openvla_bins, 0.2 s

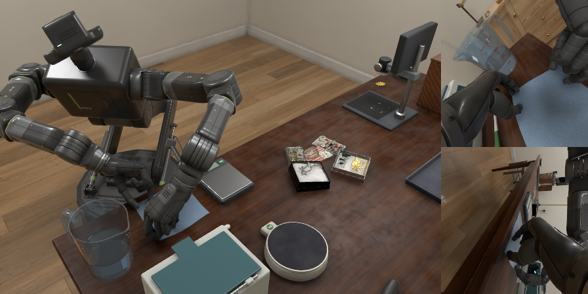R -205 141 1028, 42 91 0, 81 -37 46, 14, tips 14 26 125, 15 68 125, 6 44 74, -10 40 66, -22 39 60. L -137 198 948, 1 79 61, 80 -37 47, 27, tips 15 -26 124, 24 -68 125, 7 -68 125, -10 -40 66, -22 -39 60. Camera 750, -1 -79 -61

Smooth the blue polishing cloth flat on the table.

128 128 128 128 128 128 41 128 128 128 128 128 128 128 128 128 128 128 128 128 128 128 128 128 128 130 129 127 73 128 128 128 128 127 129 128 128 128 128 128 128 128 128 128
